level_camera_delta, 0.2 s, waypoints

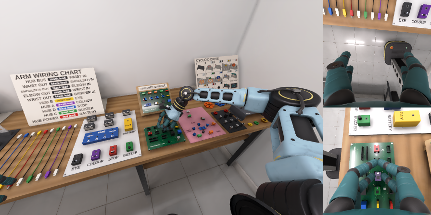R 3 443 381, -54 83 -15, -26 1 96, 0, tips 19 -5 131, 19 8 131, -19 16 132, -19 -12 132. L -435 311 50, 0 100 0, 94 0 35, 112, tips 19 66 131, 19 -66 131, -19 -66 131, -19 66 131. Base. Camera 1302, 0 63 77, 100 0 0

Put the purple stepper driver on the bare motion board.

R499509499500498500500t500502498i500497499m500493498r500506498 L500500500500500500500 B500500500
